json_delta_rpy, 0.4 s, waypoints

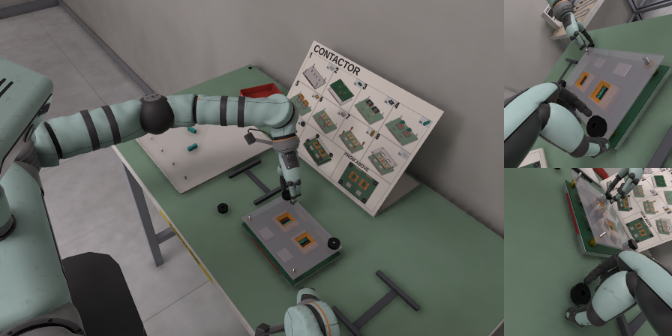R 476 -239 873, 0 0 -100, 70 71 0, 26, tips 13 13 104, 13 66 106, 6 36 62. L 615 19 921, 1 -1 -100, 16 99 -1, 24, tips 13 -14 105, 12 -65 106, 6 -37 62. Base. Camera 211 -488 1647, 36 61 -70, 86 -51 0

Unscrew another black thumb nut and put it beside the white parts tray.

{"right": {"position": {"x": -0.4, "y": 0.8, "z": 0.5}, "thumb": {"thumb_x": 0.1, "thumb_y": -0.4, "thumb_z": 0.0}, "middle": {"middle_x": 0.0, "middle_y": 0.1, "middle_z": -0.5}}, "left": {"position": {"x": 0.2, "y": 0.4, "z": -0.2}, "rotation": {"roll": 0.3, "pitch": 0.0, "yaw": 0.3}, "grip": 0.22, "thumb": {"thumb_x": 0.0, "thumb_y": -4.5, "thumb_z": 0.0}, "index": {"index_x": 0.0, "index_y": 6.0, "index_z": 0.0}, "middle": {"middle_x": 0.0, "middle_y": -0.1, "middle_z": -0.2}}, "base": {"forward": 0.1, "left": -0.4, "turn_left": 0.0}}
